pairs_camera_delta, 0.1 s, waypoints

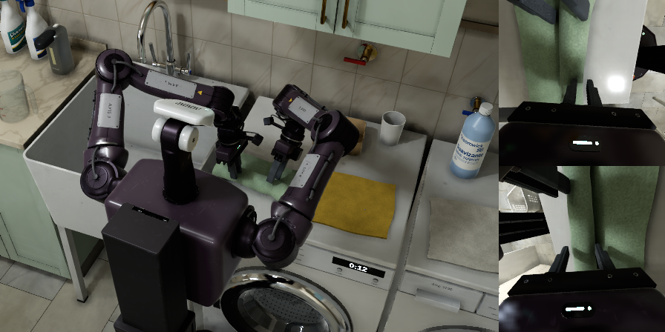R 74 33 1826, -37 88 31, 38 -16 91, 50. L -41 19 1836, 11 75 66, -45 63 -64, 18. Base. Camera 1361, 1 -71 -70

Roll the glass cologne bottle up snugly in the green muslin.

R: position x=+0 y=-5 z=-5 rotation rx=+4.3 ry=+1.6 rz=-1.4 | L: position x=+0 y=+0 z=+0 rotation rx=-0.2 ry=-0.1 rz=+0.2 | base forward=+0 left=+0 turn_left=+0.0
